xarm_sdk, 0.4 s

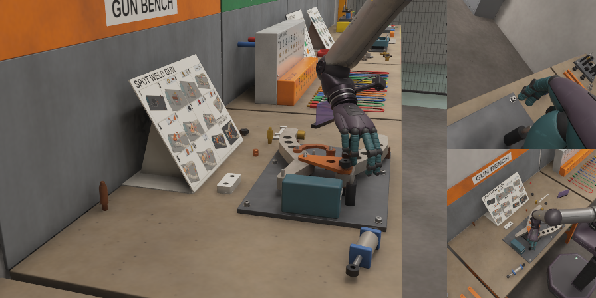R 348 292 95, -9 14 -99, -50 85 17, 85, tips 20 -8 123, 24 92 125, 6 92 125, -10 40 66, -21 39 59. Base. Camera 293 1369 487, 31 -89 -32, -95 -32 -1
arm.set_servo_cartesian([348.0, 292.0, 95.1, 170.3, -0.3, -149.5])
arm.set_gripper_position(754)
arm.move_thumb(19.8, -7.9, 123.2)
arm.move_index(23.9, 92.5, 125.4)
arm.move_middle(6.3, 92.1, 125.0)
arm.move_ring(-9.6, 39.9, 66.0)
arm.move_little(-21.1, 38.7, 59.3)
base.move(0.0, 0.0, 0.0)

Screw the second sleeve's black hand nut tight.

arm.set_servo_cartesian([380.6, 296.7, 94.6, 170.1, -0.1, -149.4])
arm.set_gripper_position(660)
arm.move_thumb(16.8, 2.6, 124.0)
arm.move_index(23.9, 92.6, 125.0)
arm.move_middle(6.3, 92.7, 125.0)
arm.move_ring(-9.7, 39.8, 66.0)
arm.move_little(-20.9, 38.8, 59.4)
base.move(-0.4, 0.2, 0.1)
